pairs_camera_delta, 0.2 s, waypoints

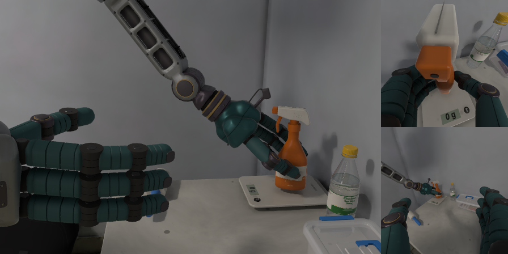R -119 26 588, 80 -13 59, 59 37 -72, 202, tips 0 -119 232, 37 116 235, 0 116 235, -37 116 235. L 269 99 1065, 79 61 4, -20 32 -92, 44, tips 0 39 232, 37 -29 234, 0 -34 235, -37 -34 235. Camera 553, 0 -94 -34

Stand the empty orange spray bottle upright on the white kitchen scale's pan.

R: position x=-1 y=+0 z=+0 rotation rx=+0.0 ry=+0.0 rz=-0.1 | L: position x=+3 y=+1 z=+2 rotation rx=+0.7 ry=-0.3 rz=-0.7 grip=-15 thumb thumb_x=+0 thumb_y=-19 thumb_z=-5 index index_x=+0 index_y=+6 index_z=-2 middle middle_x=+0 middle_y=+13 middle_z=-3 ring ring_x=+0 ring_y=+11 ring_z=-4
